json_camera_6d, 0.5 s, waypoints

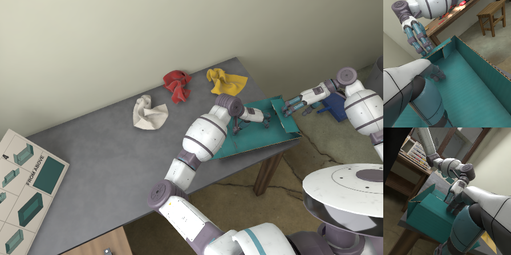R 477 -66 1421, -37 57 74, -89 1 -45, 94, tips 21 1 153, 30 115 154, 6 116 154. L 274 7 1448, 4 50 86, -96 25 -10, 119, tips 20 20 148, 30 -135 150, 5 -139 149. Base. Camera 2007, -4 -52 -85
{"right": {"position": [0.477, -0.066, 1.421], "rotation": [0.267, 0.823, -0.501, -0.891, 0.013, -0.454], "gripper": 0.094, "thumb": [0.021, 0.001, 0.153], "index": [0.030, 0.115, 0.154], "middle": [0.006, 0.116, 0.154]}, "left": {"position": [0.274, 0.007, 1.448], "rotation": [0.270, 0.825, -0.496, -0.962, 0.255, -0.101], "gripper": 0.119, "thumb": [0.020, 0.020, 0.148], "index": [0.030, -0.135, 0.150], "middle": [0.005, -0.139, 0.149]}, "base": [0.000, 0.000, 0.000]}

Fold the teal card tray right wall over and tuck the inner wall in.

{"right": {"position": [0.485, -0.066, 1.431], "rotation": [0.268, 0.817, -0.511, -0.901, 0.025, -0.433], "gripper": 0.094, "thumb": [0.021, 0.001, 0.153], "index": [0.030, 0.116, 0.154], "middle": [0.006, 0.115, 0.156]}, "left": {"position": [0.273, 0.018, 1.462], "rotation": [0.265, 0.818, -0.510, -0.964, 0.242, -0.113], "gripper": 0.119, "thumb": [0.021, 0.018, 0.149], "index": [0.030, -0.135, 0.150], "middle": [0.006, -0.136, 0.150]}, "base": [0.000, 0.000, 0.000]}
